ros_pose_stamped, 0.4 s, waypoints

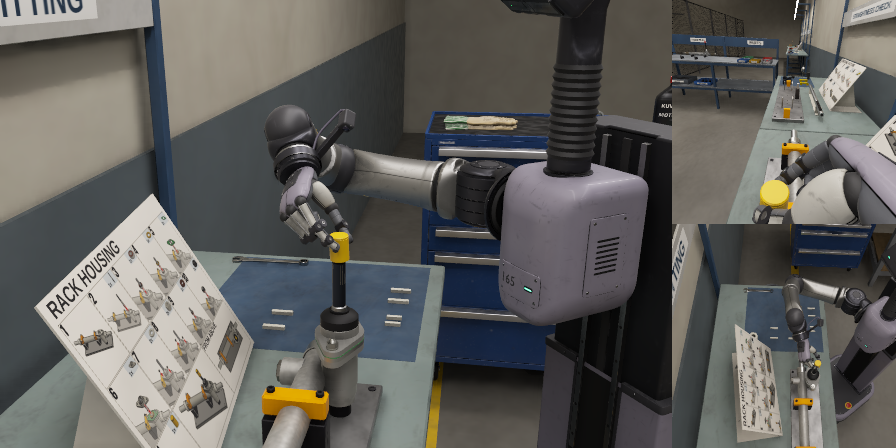R 414 -12 267, -41 59 -70, 82 57 0, 10, tips 14 22 104, 13 54 106, 6 37 55, -8 36 49. Base. Camera 782 759 572, -41 -86 -31, -90 43 -1
pose: {position: {x: 0.4142, y: -0.0125, z: 0.2666}, orientation: {x: -0.427, y: -0.817, z: -0.180, w: 0.343}}
gripper: {position: 0.0104}
thumb: {thumb_x: 0.0138, thumb_y: 0.0222, thumb_z: 0.1042}
index: {index_x: 0.0127, index_y: 0.0536, index_z: 0.1056}
middle: {middle_x: 0.0056, middle_y: 0.0368, middle_z: 0.0552}
ring: {ring_x: -0.0085, ring_y: 0.0357, ring_z: 0.0486}
base: {forward: 0.0000, left: 0.0000, turn_left: 0.000}

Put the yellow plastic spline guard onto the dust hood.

pose: {position: {x: 0.4145, y: -0.0141, z: 0.2645}, orientation: {x: -0.427, y: -0.819, z: -0.181, w: 0.337}}
gripper: {position: 0.0000}
thumb: {thumb_x: 0.0128, thumb_y: 0.0292, thumb_z: 0.1022}
index: {index_x: 0.0138, index_y: 0.0459, index_z: 0.1036}
middle: {middle_x: 0.0055, middle_y: 0.0368, middle_z: 0.0557}
ring: {ring_x: -0.0084, ring_y: 0.0348, ring_z: 0.0494}
base: {forward: -0.0002, left: 0.0000, turn_left: 0.000}
